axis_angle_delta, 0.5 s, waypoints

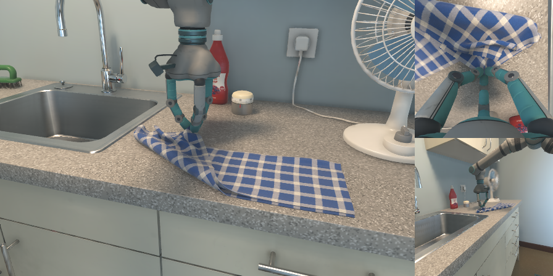R 671 -83 947, 0 0 -100, 82 58 0, 2, tips 0 -11 180, 11 6 180, -8 5 180. Camera 11 -316 1202, 88 26 -39, 29 -96 1

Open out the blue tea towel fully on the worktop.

position: -7.7 4.1 9.7; rotation: 0.13 0.98 -0.17 0.1; gripper: 0.0; thumb: 0.0 1.6 -0.9; index: -1.8 -1.0 -1.2; middle: 1.9 -1.2 -1.3
